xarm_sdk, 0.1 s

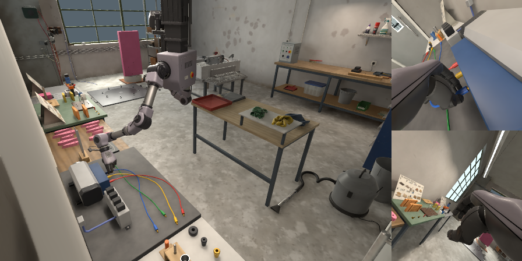R 538 -275 385, 66 -1 -75, 75 1 66, 37, tips 15 21 125, 23 73 125, 5 73 125, -11 40 66, -27 38 59. L 179 648 57, 1 4 -100, 92 -38 0, 8, tips 14 -33 124, 21 -57 126, 5 -55 125, -12 -43 56, -28 -40 51. Base. Camera -829 1405 989, 38 -79 -48, -90 -44 1
right.set_servo_cartesian([538.4, -275.3, 385.1, 138.9, 0.8, 90.2])
right.set_gripper_position(327)
right.move_thumb(15.1, 20.9, 124.5)
right.move_index(22.8, 73.0, 125.5)
right.move_middle(5.0, 72.7, 125.0)
right.move_ring(-11.3, 40.0, 66.2)
right.move_little(-27.0, 37.6, 59.3)
left.set_servo_cartesian([179.0, 648.4, 56.9, -179.8, -2.4, 67.4])
left.set_gripper_position(71)
left.move_thumb(14.1, -32.8, 124.2)
left.move_index(21.3, -56.8, 125.6)
left.move_middle(5.0, -54.8, 125.3)
left.move_ring(-11.8, -42.6, 55.6)
left.move_little(-27.7, -40.1, 50.6)
base.move(0.0, 0.0, 0.0)

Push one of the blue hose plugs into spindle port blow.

right.set_servo_cartesian([538.3, -275.3, 385.2, 138.9, 0.7, 90.2])
right.set_gripper_position(332)
right.move_thumb(14.6, 20.4, 124.6)
right.move_index(22.4, 73.2, 125.5)
right.move_middle(5.0, 72.9, 125.1)
right.move_ring(-11.3, 40.0, 66.5)
right.move_little(-27.0, 37.6, 58.6)
left.set_servo_cartesian([178.7, 650.4, 56.8, -179.7, -2.5, 67.3])
left.set_gripper_position(0)
left.move_thumb(16.8, -51.9, 117.9)
left.move_index(20.3, -46.1, 121.7)
left.move_middle(5.0, -45.9, 121.0)
left.move_ring(-11.6, -42.7, 55.5)
left.move_little(-27.3, -39.4, 51.1)
